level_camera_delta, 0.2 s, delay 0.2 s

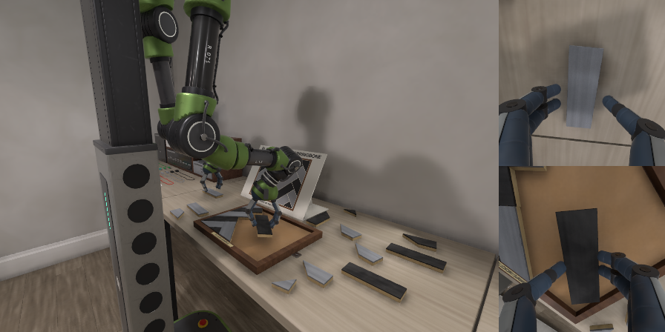R 44 370 762, -4 100 0, 100 4 4, 43, tips 0 -30 145, 12 30 147, -12 29 147. L -209 394 1245, 3 100 2, -76 3 -65, 59, tips 0 39 146, 12 -38 147, -12 -38 147. Base. Camera 1235, 0 21 98, 100 1 0

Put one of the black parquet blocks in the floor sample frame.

R441503552500514514486t500508499i500493499m500493498 L500500500500500500501t500500500i500500500m500500500 B500500500
